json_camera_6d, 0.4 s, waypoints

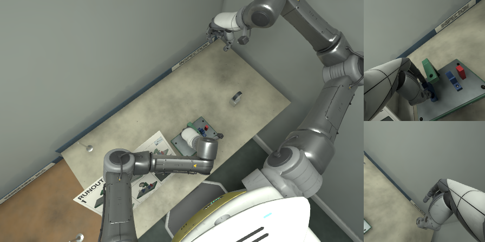R 132 -282 779, 2 32 95, -80 -56 21, 29, tips 13 19 133, 16 82 135, 7 47 80, -11 43 71. L 45 89 1064, 2 33 94, 67 69 -26, 9, tips 15 -32 134, 18 -65 135, 7 -49 67, -11 -46 60. Base. Camera 1118, -2 -33 -94
{"right": {"position": [0.132, -0.282, 0.779], "rotation": [-0.601, 0.760, -0.247, -0.799, -0.564, 0.209], "gripper": 0.029, "thumb": [0.013, 0.019, 0.133], "index": [0.016, 0.082, 0.135], "middle": [0.007, 0.047, 0.080], "ring": [-0.011, 0.043, 0.071]}, "left": {"position": [0.045, 0.089, 1.064], "rotation": [0.741, -0.639, 0.208, 0.672, 0.694, -0.258], "gripper": 0.009, "thumb": [0.015, -0.032, 0.134], "index": [0.018, -0.065, 0.135], "middle": [0.007, -0.049, 0.067], "ring": [-0.011, -0.046, 0.060]}, "base": [0.000, 0.000, 0.000]}

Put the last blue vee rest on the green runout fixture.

{"right": {"position": [0.132, -0.282, 0.778], "rotation": [-0.601, 0.760, -0.248, -0.799, -0.564, 0.209], "gripper": 0.029, "thumb": [0.014, 0.019, 0.133], "index": [0.016, 0.082, 0.135], "middle": [0.007, 0.047, 0.079], "ring": [-0.011, 0.043, 0.071]}, "left": {"position": [0.045, 0.092, 1.071], "rotation": [0.740, -0.639, 0.209, 0.672, 0.694, -0.258], "gripper": 0.000, "thumb": [0.020, -0.073, 0.114], "index": [0.025, -0.025, 0.112], "middle": [0.007, -0.049, 0.068], "ring": [-0.011, -0.045, 0.061]}, "base": [0.000, 0.000, 0.000]}
